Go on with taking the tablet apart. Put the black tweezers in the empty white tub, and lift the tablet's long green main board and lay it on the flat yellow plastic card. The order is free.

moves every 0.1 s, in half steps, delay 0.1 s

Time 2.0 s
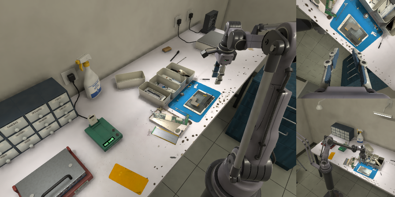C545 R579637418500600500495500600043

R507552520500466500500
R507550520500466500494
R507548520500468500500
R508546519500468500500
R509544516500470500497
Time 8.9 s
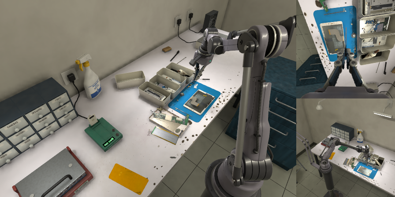C545 R560648438494600506433491574003

R418472522507512507500
R416478524507512507500
R414484525506514508500
R413488526506514508500
R414492527509512509500
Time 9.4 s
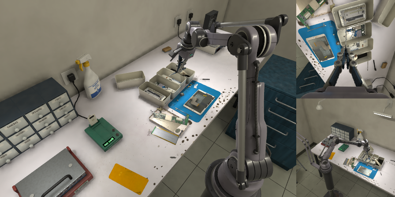C545 R536641444489598513444483581003

R413498526509512509500
R414506525507514507500
R415508526507514507500
R419512528507512507500
R422516529507512507500
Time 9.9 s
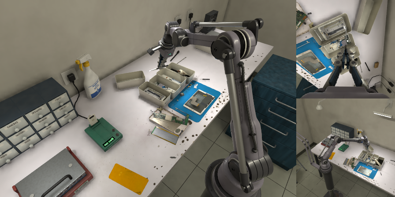C545 R512642452484596522456473586003

R427518528507512507500
R431520527506512508500
R437524526506510508500
R440528526506510505500
R449530525505508504500
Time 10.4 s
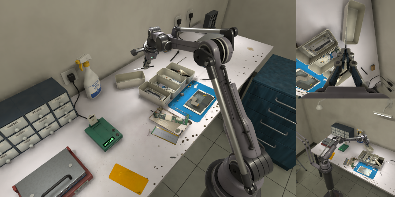C545 R493648459481594529467466588003

R455532523505508504500
R462536520504506505500
R468536518502506503500
R477534516502504503500
R483530514501502502500
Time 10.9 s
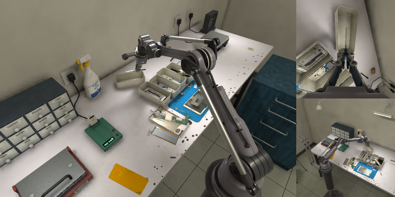C545 R482657465480592534474462589003

R488526511501502502500
R491522509
R495516506
R497508502
R498502501
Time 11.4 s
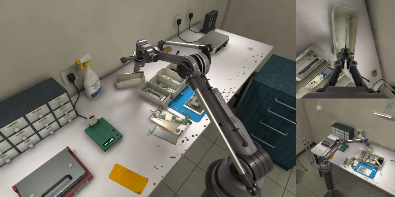C545 R479664468480592535476461589003

R500502500
hold
R500500500
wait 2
R500504500
R498506501
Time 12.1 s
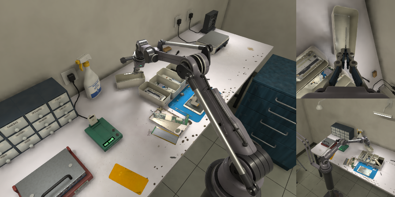C545 R479664468480592535476461589003

R498508504
R498510504
R498510504
R498510504
R498510504
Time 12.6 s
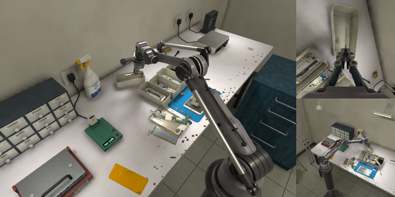C545 R479667469480592535476461589003

R498510504
R496510505
R496510505
R498510504502500499500
R497510502
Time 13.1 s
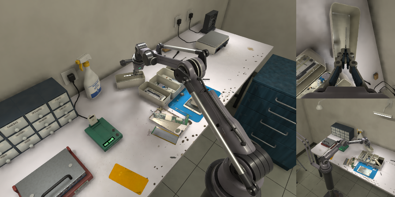C545 R478669470480592535476461589003

R495510504
R496510505
R498510504
R498510504
R498510504
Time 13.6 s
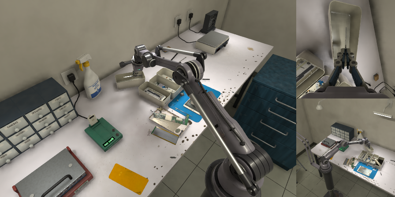C545 R477673471480591535475461589003

R498510504
R498510504
R498510504
R498510504
R498510504
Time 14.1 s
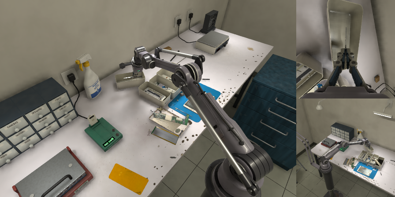C545 R476675472480591535475461589003

R498510504
R498510504
R498510504
R500510503
R500510503
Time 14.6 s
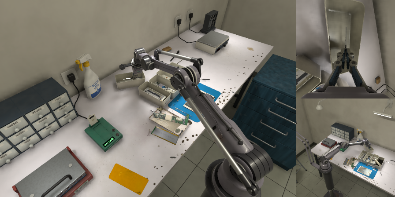C545 R476678473480592535475461589003

R498510504
R498508504499500498500
R497510502
R495510504
R496510505
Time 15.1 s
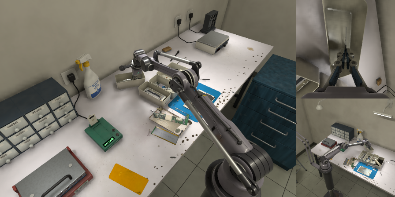C545 R475681474481592535475461589003

R498510504
R498510504
R498508504
R500506503
hold
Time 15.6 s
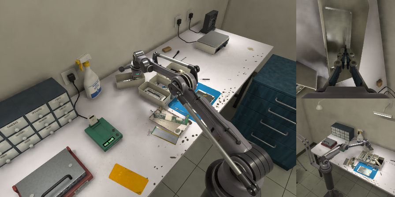C545 R475683475481592535475461589003

hold
R500500500500500500514
R500500500500500500511
hold
hold
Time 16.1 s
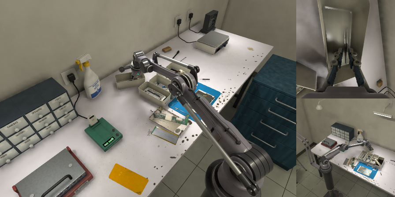C545 R475683475481592535475461589013

hold
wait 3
R500498500
R500494497
R502486496
R503480493
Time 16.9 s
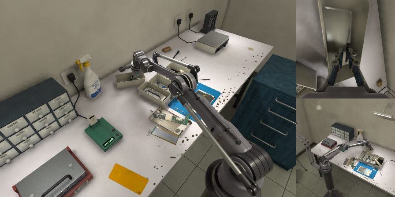C545 R475683475481592535475461589014

R506476491
R508470487
R508464487
R508462484
R510458483
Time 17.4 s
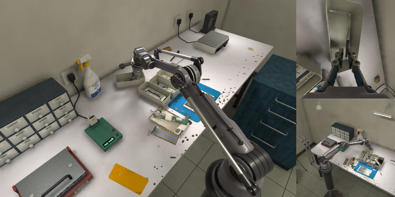C545 R476675472481592535475461589014

R512454479
R516454474
R520458466499502498505
R526462457497506500500
R529466452494508499503
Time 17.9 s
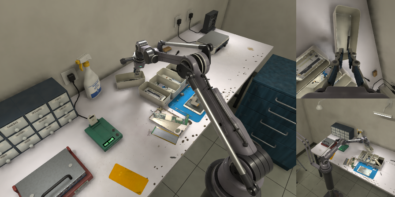C545 R481662464482592535476462589020

R536472447493508497500
R539478445492512499500
R540482442489514498503
R537484439489516498507
R538488436488518497500
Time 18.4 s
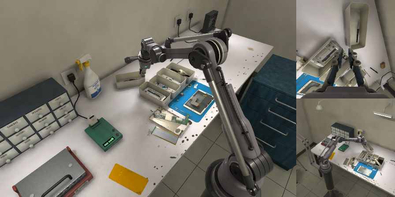C545 R490656450486594530485468593020

R537494434485518496504
R541496434485520496500
R545498436486520498504
R546502440484520499500
R544504441483520497503
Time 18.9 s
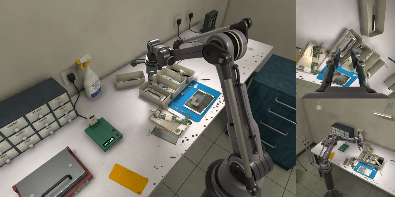C545 R501654432493598520502480598032

R541508441485518496500
R540512442488518497503
R538516443489516498500
R537518442489514498500
R535522445489512498500
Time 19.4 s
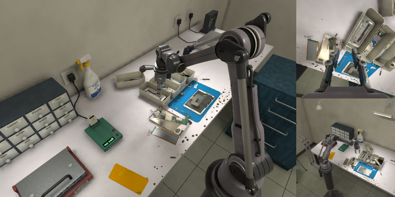C545 R513656416497600509519492598038

R533526454492512499503
R530528459493510497500
R525530462493506497500
R519532469494504499500
R514532478497504500500
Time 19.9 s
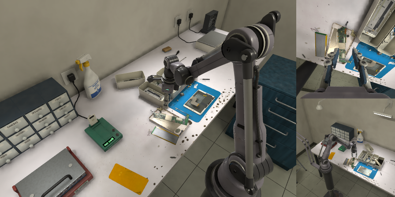C545 R521664403499600502528499596041

R508532484
R506530491
R504526495
R502522496
R499516498
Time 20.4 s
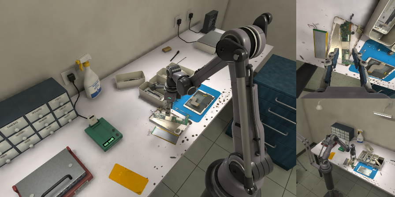C545 R524672399499600501530500595041

R498508501
R500504500
hold
hold
hold
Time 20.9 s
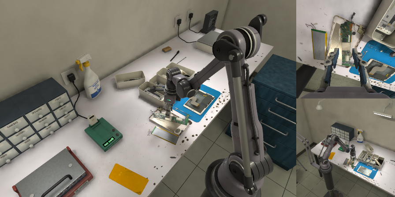C545 R524675399499600501530500595041

hold
R498504501
R501508502
R501510502
R501512502
R500512500
R500512500
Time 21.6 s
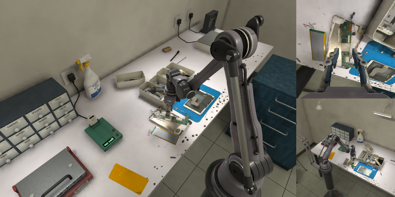C545 R524677399499600501530500595041

R500510500
R500510500
R500512500
R498512501
R498510501
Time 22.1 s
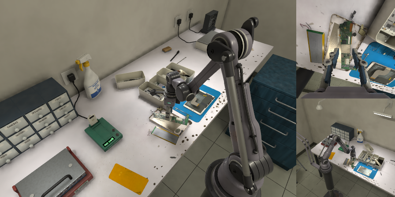C545 R524680399499600501530500595041

R500510500
R500512500
R500512500
R500510500
R500508500
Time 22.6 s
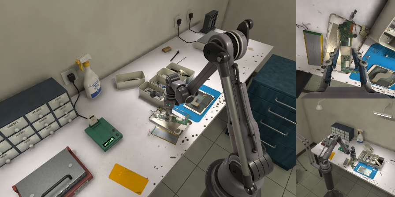C545 R524683399499600501530500595041

R500506500
R500506500
hold
R502502499
R502502499
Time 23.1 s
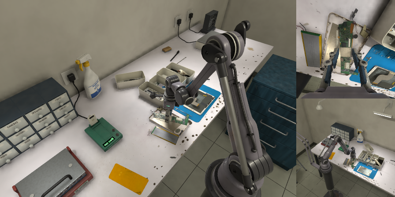C545 R524685399499600501530500595041

R501504502
hold
R500500500
hold
hold
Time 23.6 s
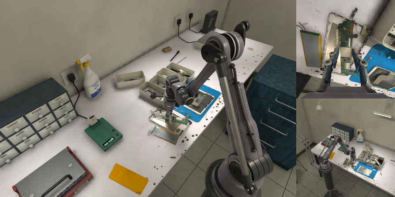C545 R524685399499600500530500595041

hold
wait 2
R500500500500500500494
hold
R498500501
hold
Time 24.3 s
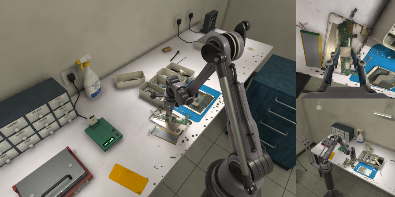C545 R524685399499600500530500595035

R500500500
R500500500500500500493
hold
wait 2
R500500500500502500495
hold
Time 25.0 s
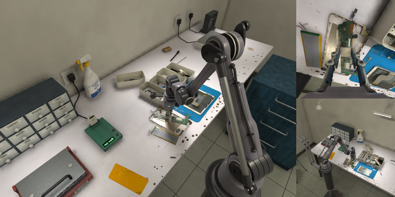C545 R524685399499600500530500595032

R500502500500500500500
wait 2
R502498499
R502496499
R500494500
R498492501
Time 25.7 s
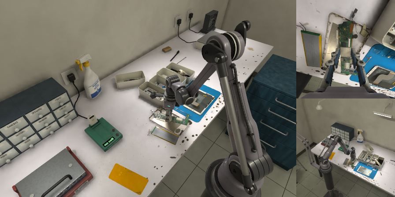C545 R524685399499600500530500595032

R499488498
R499488498
R500486500
R500484500
R500484500
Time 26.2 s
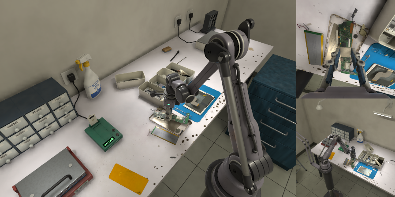C545 R524682399499600500530500595032

R500484500
R500486500
R502490499
hold
hold
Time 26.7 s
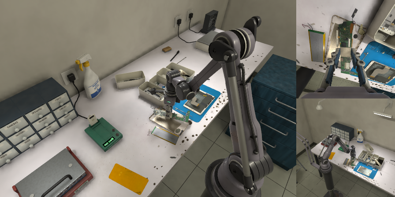C545 R524678399499600500530500595032

hold
R498496501
R496492498
R494488495
R490484490
R488480484
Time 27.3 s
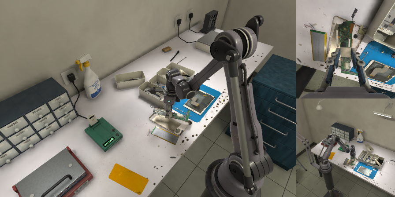C545 R523676398499600500530500595032

R486478478
R482478471
R475478466
R475478461
R471480457500502500500
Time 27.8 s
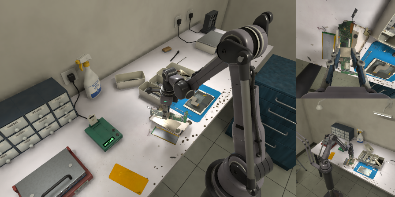C545 R519670392499600501530500595032

R468484452
R465486451498502501500
R464486447498504501500
R464488442498504501500
R463492438500504500500
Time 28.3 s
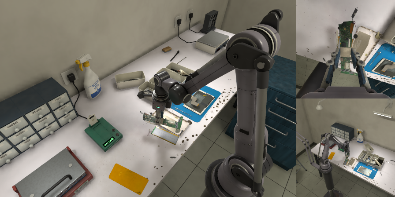C545 R510665378499600500533500595032

R462492436500506500500
R460494435498506501500
R458496434498504501500
R459500433498504501500
R461504432498504501500
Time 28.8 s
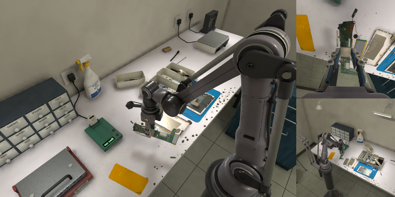C545 R499663360499600501537500593032

R459506436498504501500
R458508439498504501500
R460510440497504500500
R462512441497504500500
R464516442498504501500
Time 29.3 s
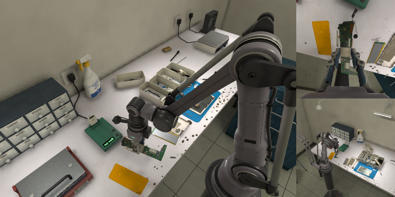C545 R487665342499600500541500591032

R465518444
R467522450500502500500
R471524457
R476526463
R481530470
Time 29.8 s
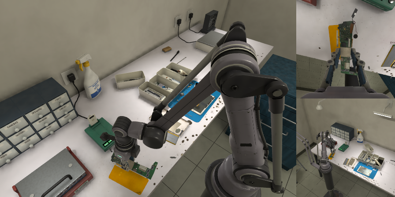C545 R478671328500600500543500590032

R484530477
R487530482
R491526487
R495522494
R498514497
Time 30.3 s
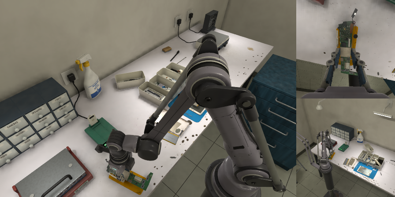C545 R474679322499600500543500590032

R499508498
hold
R500502500
hold
hold
